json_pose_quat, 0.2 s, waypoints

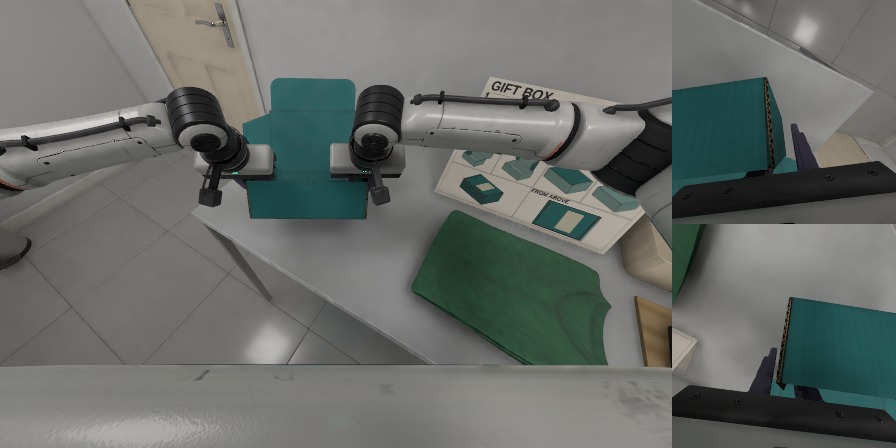R 531 -55 104, 42 0 -91, 0 100 0, 26. L 530 180 104, 43 1 -90, -1 100 1, 26. Base. Head 0 54. Camera 143 0 496, 58 0 -81, 0 -100 0
{"right": {"position": [0.531, -0.055, 0.104], "rotation": [0.214, 0.000, 0.977, 0.000], "gripper": 0.026}, "left": {"position": [0.530, 0.180, 0.104], "rotation": [0.218, -0.003, 0.976, 0.004], "gripper": 0.026}, "base": [0.000, 0.000, 0.000], "head": [0.001, 0.948]}

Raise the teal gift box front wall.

{"right": {"position": [0.523, -0.053, 0.107], "rotation": [0.119, -0.002, 0.993, 0.001]}, "left": {"position": [0.521, 0.179, 0.106], "rotation": [0.122, -0.003, 0.992, 0.005]}, "head": [-0.001, 0.948]}
